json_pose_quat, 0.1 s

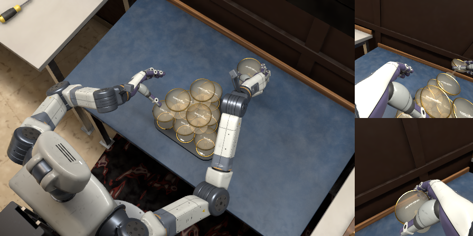R 791 -115 983, 48 64 -60, 81 -59 1, 87, tips 15 -4 125, 22 100 125, 4 95 125, -13 92 122, -28 93 108. L 523 72 1014, 46 -62 -63, -80 -60 1, 96, tips 15 12 123, 21 -106 124, 4 -106 126, -13 -107 122, -28 -104 102. Base. Camera 39 -521 2560, 26 28 -92, 65 -76 -5
{"right": {"position": [0.791, -0.115, 0.983], "rotation": [0.197, -0.798, -0.407, -0.398], "gripper": 0.087, "thumb": [0.015, -0.004, 0.125], "index": [0.022, 0.100, 0.125], "middle": [0.004, 0.095, 0.125], "ring": [-0.013, 0.092, 0.122], "little": [-0.028, 0.093, 0.108]}, "left": {"position": [0.523, 0.072, 1.014], "rotation": [0.195, 0.808, -0.403, 0.383], "gripper": 0.096, "thumb": [0.015, 0.012, 0.123], "index": [0.021, -0.106, 0.124], "middle": [0.004, -0.106, 0.126], "ring": [-0.013, -0.107, 0.122], "little": [-0.028, -0.104, 0.102]}, "base": [0.000, 0.000, 0.000]}

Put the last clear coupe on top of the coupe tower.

{"right": {"position": [0.761, -0.109, 1.032], "rotation": [0.199, -0.797, -0.408, -0.397], "gripper": 0.069, "thumb": [0.016, 0.005, 0.126], "index": [0.021, 0.089, 0.126], "middle": [0.004, 0.093, 0.125], "ring": [-0.013, 0.091, 0.122], "little": [-0.028, 0.094, 0.108]}, "left": {"position": [0.523, 0.112, 1.018], "rotation": [0.193, 0.809, -0.404, 0.382]}}
